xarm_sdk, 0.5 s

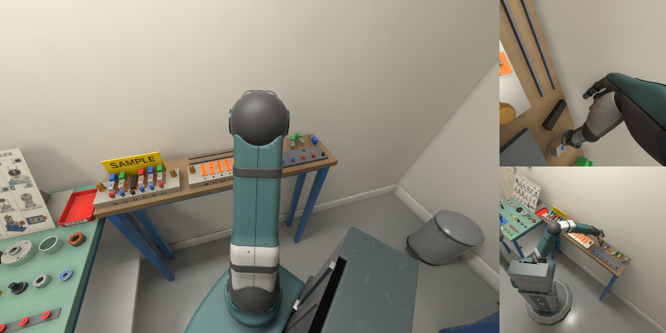R 395 -509 73, -19 -45 -87, 92 -39 0, 54, tips 15 0 124, 15 94 125, 6 44 74. Base. Head -53 44. Camera -11 107 600, 43 -57 -69, -80 -60 0
arm.set_servo_cartesian([395.1, -509.0, 72.9, 179.9, 29.0, 67.2])
arm.set_gripper_position(477)
arm.move_thumb(14.5, -0.3, 124.1)
arm.move_index(14.9, 93.7, 125.0)
arm.move_middle(6.3, 43.5, 74.2)
base.move(0.0, 0.0, 0.0)
head.move(-52.9, 44.0)

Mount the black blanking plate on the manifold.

arm.set_servo_cartesian([393.4, -515.5, 40.9, 180.0, 30.2, 67.9])
arm.set_gripper_position(481)
arm.move_thumb(14.4, -0.2, 124.1)
arm.move_index(14.8, 93.6, 125.0)
arm.move_middle(6.3, 43.5, 74.3)
